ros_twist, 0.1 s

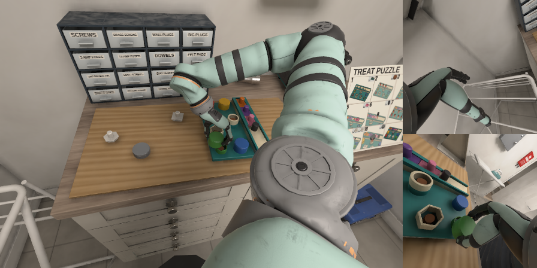R 276 -419 79, 0 0 -100, -96 -27 0, 40, tips 13 13 104, 20 66 106, 5 66 105. L 480 202 369, 0 0 -100, -100 0 0, 81, tips 13 10 103, 18 -89 104, 3 -90 105. Base. Head -52 42. Camera 93 -66 492, 39 -58 -71, -78 -62 7

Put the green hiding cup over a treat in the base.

right_twist: {linear: {x: -0.049, y: -0.038, z: -0.033}, angular: {x: 0.01, y: 0.02, z: -0.29}}
right_gripper: {position: 0.026}
right_thumb: {thumb_x: 0.000, thumb_y: 0.000, thumb_z: 0.000}
right_index: {index_x: 0.000, index_y: 0.000, index_z: 0.000}
right_middle: {middle_x: 0.000, middle_y: 0.000, middle_z: 0.000}
left_twist: {linear: {x: 0.000, y: 0.000, z: 0.000}, angular: {x: 0.00, y: 0.00, z: 0.00}}
left_gripper: {position: 0.081}
left_thumb: {thumb_x: 0.000, thumb_y: 0.000, thumb_z: 0.000}
left_index: {index_x: 0.000, index_y: 0.000, index_z: 0.000}
left_middle: {middle_x: 0.000, middle_y: 0.000, middle_z: 0.000}
cmd_vel: {linear: {x: 0.000, y: 0.000}, angular: {z: 0.00}}
head: {pan: 0.00, tilt: 0.00}
